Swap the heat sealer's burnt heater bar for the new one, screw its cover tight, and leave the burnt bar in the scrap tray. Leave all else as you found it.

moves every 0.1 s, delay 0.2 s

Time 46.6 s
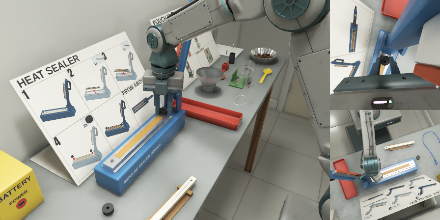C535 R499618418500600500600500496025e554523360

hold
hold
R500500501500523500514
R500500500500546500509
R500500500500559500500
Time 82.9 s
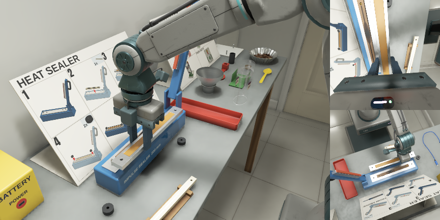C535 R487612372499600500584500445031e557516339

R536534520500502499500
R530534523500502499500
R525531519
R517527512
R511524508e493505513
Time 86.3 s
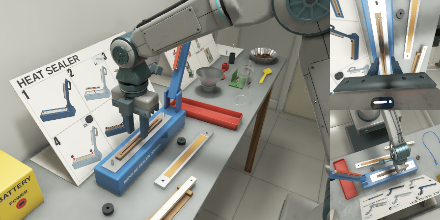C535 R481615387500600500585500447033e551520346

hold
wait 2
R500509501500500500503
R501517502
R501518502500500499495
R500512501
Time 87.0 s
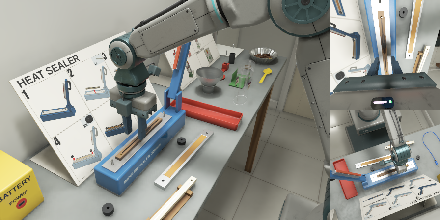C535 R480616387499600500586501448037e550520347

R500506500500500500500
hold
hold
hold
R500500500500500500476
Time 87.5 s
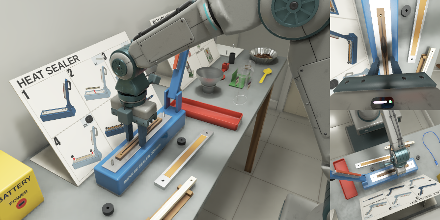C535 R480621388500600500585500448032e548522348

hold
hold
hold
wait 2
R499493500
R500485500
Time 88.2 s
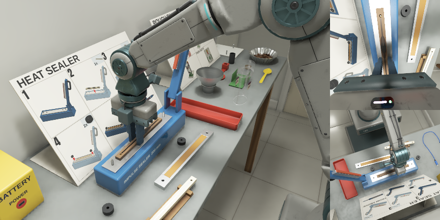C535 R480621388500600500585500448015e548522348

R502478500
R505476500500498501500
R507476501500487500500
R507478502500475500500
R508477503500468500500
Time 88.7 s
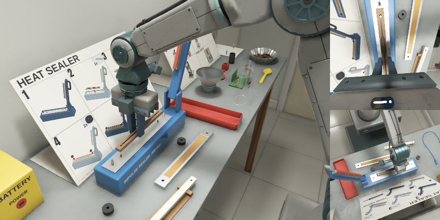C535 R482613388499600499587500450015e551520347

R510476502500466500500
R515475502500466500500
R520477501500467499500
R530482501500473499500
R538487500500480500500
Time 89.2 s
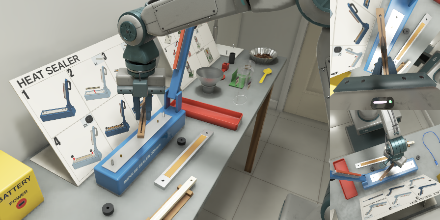C535 R487601389499600499600501504015e558517345

R548491501
R555494501500500500500
R559499501500505499500
R558504502500506499500
R556509510500505499500
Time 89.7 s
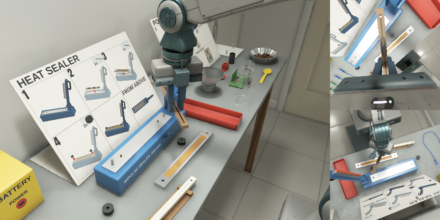C535 R509596389499600500597501525015e573511337

R553512518500504500500
R545515524500499500500
R536517527500492499500
R528521532500481499500
R523525536500472499500
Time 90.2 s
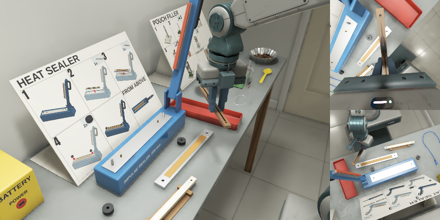C535 R535601397499600499598501522015e584510330

R519527541500467500500
R516527544501467500500
R512525544501470500500
R509524542501473500500
R506521536501478500500
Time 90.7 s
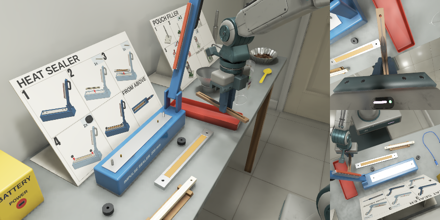C535 R545614416500600499576501565015e577512344

R505518530500483500500e497511530
R503512520501488500500
R502507513501492500500
R501503505500495500500
R500501502500498500500
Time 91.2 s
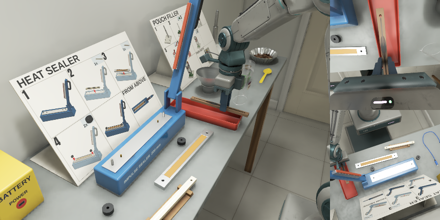C535 R548623432501600499551500586015e573518361

R500500500
hold
hold
hold
R491504507
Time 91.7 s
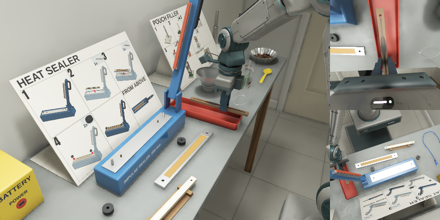C535 R548624432501600500549500587015e573518362

R483510514500499501500
R479518518
R483521516500499500500
R489522510
R495522505
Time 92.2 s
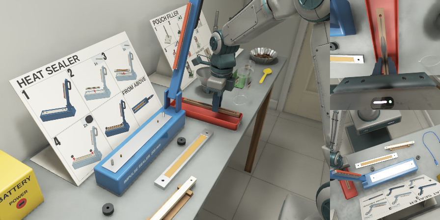C535 R542629438500600499548501588015e570522367

R500517501
R501511500
R501505500
hold
hold
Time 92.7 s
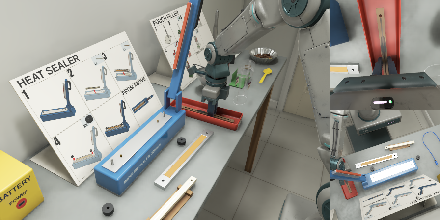C535 R540637440500600500548500588015e566526374

R500501500
R500501500500500500514
R500500500500500500513
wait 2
R500499500
R500492500
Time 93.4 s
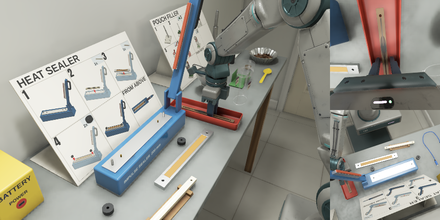C535 R540637440500600500548500588028e566526374

R500484499
R499477495
R497476490500502500505
R493481478500510500500
R489487465500518500500
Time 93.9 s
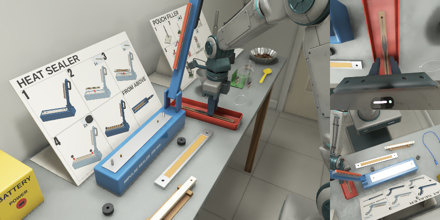C535 R540630438500600500548500588030e567524371

R486492452500522500500
R484494446500523500500
R482497446499520500500
R480498449499518500500
R480499452499522500500
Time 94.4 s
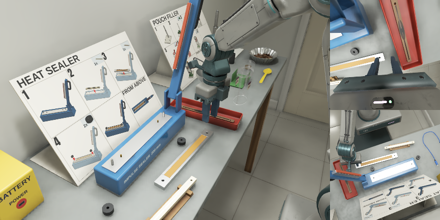C535 R535625421500600500571500571033e569517356

R481498453500528500500
R479498452500531500500
R477498450499531500500
R477497449499530500500
R477496450499529500500
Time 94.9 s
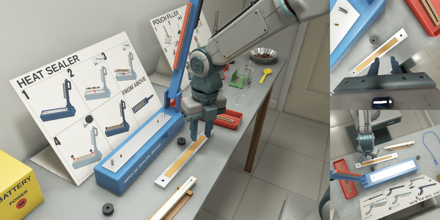C535 R525624396500600500594500535033e571513342

R477497450500528501500
R477499449500528501500
R476500447499527500500
R474499448499527500500
R475498452499525500500
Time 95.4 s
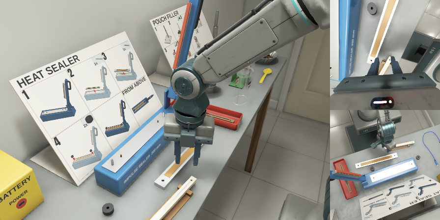C535 R512623367500600500598501481033e573511333

R480497457500523500500
R484498465500519500500
R487499472500515501500
R490499480499511501500
R492499487499508500500
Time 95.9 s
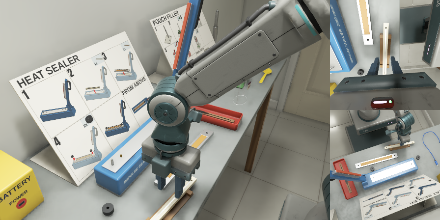C535 R502622346500600500584500445033e571511329

R495500494
R498500498500501500500
hold
hold
hold
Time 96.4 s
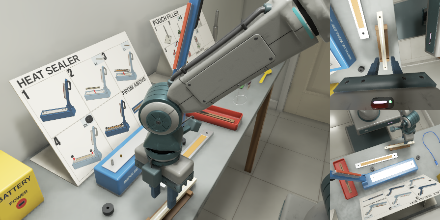C535 R499622341500600500578500437033e569511328

R502511504500500500503
R504521508
R504527509500500500495
R502525507
R502520503
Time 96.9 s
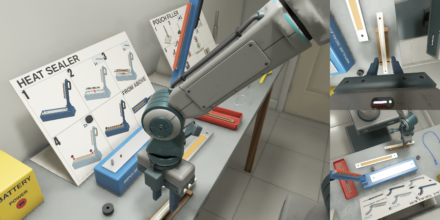C535 R500627343500600500578500437036e567512329

R500513502
R500506500
R500502500
hold
hold
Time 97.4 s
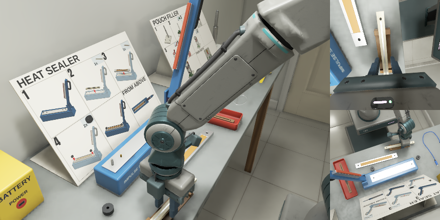C535 R501635344499600500578500437031e561513331

R500500500500501500476
hold
R500500500500500500500
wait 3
R500494500
R499487500
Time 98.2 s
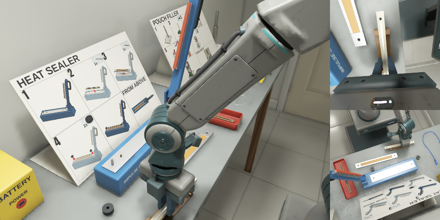C535 R501635344499600500578500437015e561513331

R497480505
R494477512
R489475526500498500500
R485474537500496500500
R482475546500495500500
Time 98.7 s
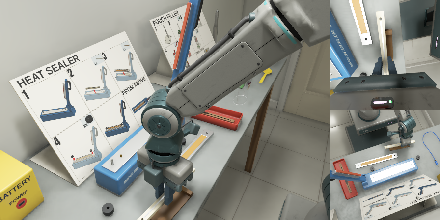C535 R499627347499600500578500437015e565512331

R480477550500496500500
R479479551500495500500
R478480552500495500500
R478484549500496500500
R479492546501497500500
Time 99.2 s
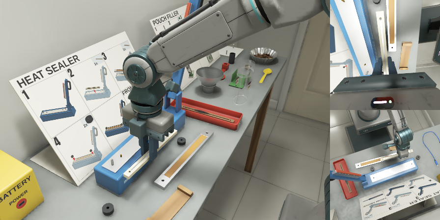C535 R489615371499600499583500444015e561514337

R484504536
R489514525
R495517512500499500500
R498515505
R500509501
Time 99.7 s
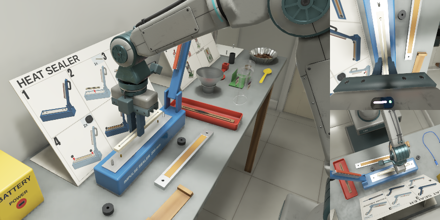C535 R481615389500600500585500447015e550520346

hold
hold
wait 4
R501500499
R502500498500501500500
R502500497
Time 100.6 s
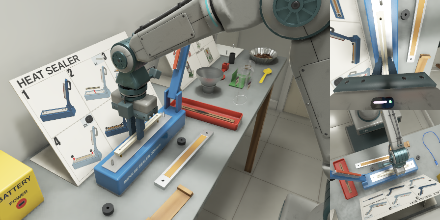C535 R481618390500600499585500448015e548521348

hold
hold
R500501500
hold
hold
hold
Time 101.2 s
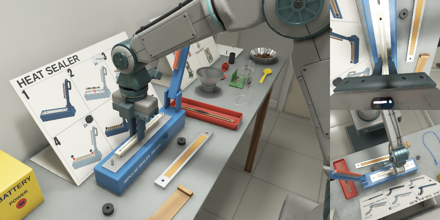C535 R481618389500600499585500447015e548521347

hold
R501501500
R501503500
R500504500500499500500
R500505500
R500505500
R500505500
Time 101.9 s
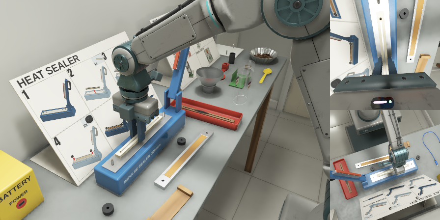C535 R481620389500600499585500448015e548521347

R500504500
R500504500
R500505500
hold
hold
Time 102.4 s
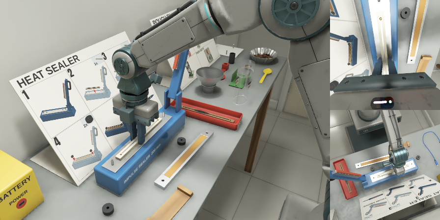C535 R481622389499600500586500448015e548522348

R500504500
hold
hold
R501503500
R501502501500500500516
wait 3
R500500500
R500494501
R502487500500500500518
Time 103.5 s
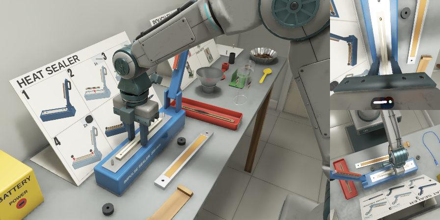C535 R481622389499600499586500448031e548522348

R511483497500501500500
R523486492500502500500
R538495488500503500500
R547503485500504500500
R548512484500504500500
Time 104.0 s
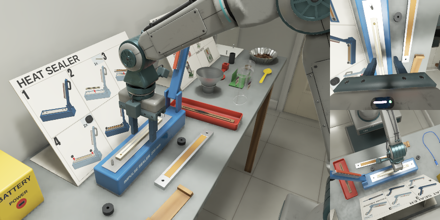C535 R486616388499600499585500447049e552519345

R542519486500504500500
R529526491
R518527497500502499500
R508523500
R502515501
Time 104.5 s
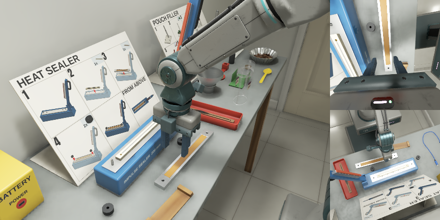C535 R507625381499600500581501442049e565513339

R500507500
hold
hold
hold
hold
R500511499500500500503
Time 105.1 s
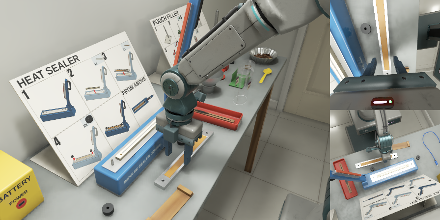C535 R508630381500600500581500441049e562514341

R500521498
R500522498499499500495
R500514499
hold
R500502500
R500500500
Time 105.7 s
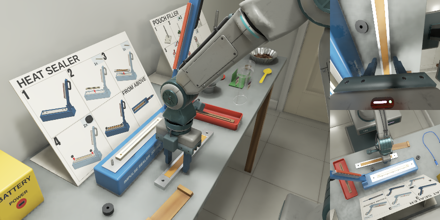C535 R508637381500600499581500442047e558516344

R500500500500500500468
hold
hold
hold
hold
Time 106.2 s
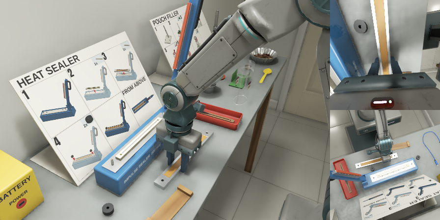C535 R508638381500600499581500442031e558516344

hold
R501494500
R501487500
R497480498501500500500
R491477496
R482472490
R475468486500499500500
R470465482500498500500
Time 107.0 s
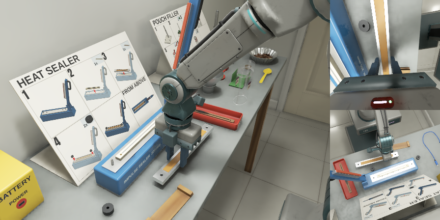C535 R507631380500600500581500442031e561515341

R466464483500498500500
R462467489500498500500
R460473499500498500500
R462483513500497500500
R468493524500496500500
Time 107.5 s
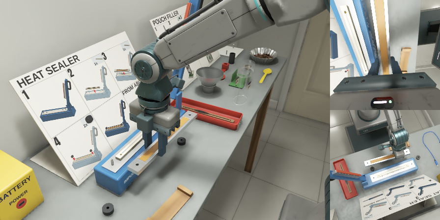C535 R492614372500600500583500444031e561514337

R477504525
R484510518
R492511508
R497509503
R500505500
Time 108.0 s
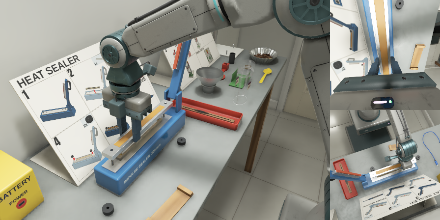C535 R477612381500600499585500447031e549520343

R500502500
hold
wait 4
R501501500500499500500
R501502499
R501504499500499500500
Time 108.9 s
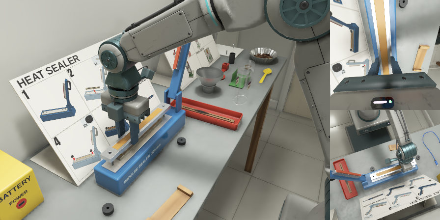C535 R476614382500600500585500447031e548521344

R501504499
R501505500
R501504501
R500504501
R500504500
